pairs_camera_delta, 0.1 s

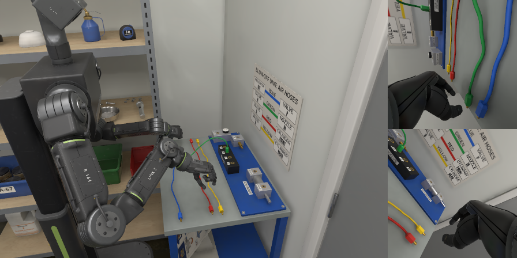R 52 193 913, 31 90 30, 94 -34 5, 13, tips 12 21 105, 13 57 105, 5 37 62, -8 34 55, -18 33 50. L -97 46 1380, -13 27 96, -99 2 -14, 13, tips 13 -21 104, 13 -57 105, 5 -37 62, -8 -34 55, -18 -33 50. Base. Camera 767, -3 -87 -50

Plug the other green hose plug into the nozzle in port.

R: position x=+0 y=+0 z=+0 grip=-1 thumb thumb_x=+0 thumb_y=+0 thumb_z=+0 index index_x=+0 index_y=+0 index_z=+0 middle middle_x=+0 middle_y=+0 middle_z=+0 little little_x=+0 little_y=+0 little_z=+0 | L: position x=-6 y=+13 z=+7 rotation rx=-0.1 ry=-2.2 rz=-1.2 grip=-1 thumb thumb_x=+0 thumb_y=+0 thumb_z=+0 index index_x=+0 index_y=+0 index_z=+0 middle middle_x=+0 middle_y=+0 middle_z=+0 ring ring_x=+0 ring_y=+0 ring_z=+0 little little_x=+0 little_y=+0 little_z=+0 | base forward=+0 left=+0 turn_left=+0.0
